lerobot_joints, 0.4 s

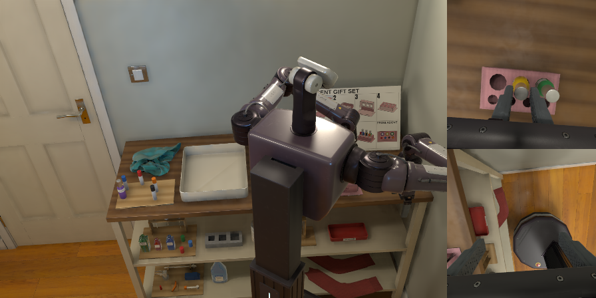R joints 81 67 -97 124 -78 -12 20, 359 -258 144, 0 1 -100, -81 -58 -1, 110. L joints 95 7 -120 90 -67 -6 29, 477 34 109, 17 12 -98, 59 -80 0, 25. Torso joints 809. Base. Camera -945 -507 1440, 60 50 -63, 58 -81 -9
{"right_j1.pos": 81.0, "right_j2.pos": 67.2, "right_j3.pos": -97.3, "right_j4.pos": 124.2, "right_j5.pos": -78.5, "right_j6.pos": -11.9, "right_j7.pos": 20.4, "right_grip.pos": 100, "left_j1.pos": 95.1, "left_j2.pos": 7.3, "left_j3.pos": -119.7, "left_j4.pos": 90.3, "left_j5.pos": -66.5, "left_j6.pos": -5.8, "left_j7.pos": 29.4, "left_grip.pos": 22, "t1.pos": 809.0, "forward.pos": 0.0, "left.pos": 0.0, "turn_left.pos": 0.0}

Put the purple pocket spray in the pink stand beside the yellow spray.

{"right_j1.pos": 81.0, "right_j2.pos": 67.0, "right_j3.pos": -97.3, "right_j4.pos": 124.2, "right_j5.pos": -78.5, "right_j6.pos": -12.0, "right_j7.pos": 20.6, "right_grip.pos": 100, "left_j1.pos": 101.8, "left_j2.pos": 19.4, "left_j3.pos": -118.6, "left_j4.pos": 105.2, "left_j5.pos": -69.6, "left_j6.pos": -5.7, "left_j7.pos": 33.9, "left_grip.pos": 28, "t1.pos": 809.4, "forward.pos": 0.0, "left.pos": 0.0, "turn_left.pos": 0.0}
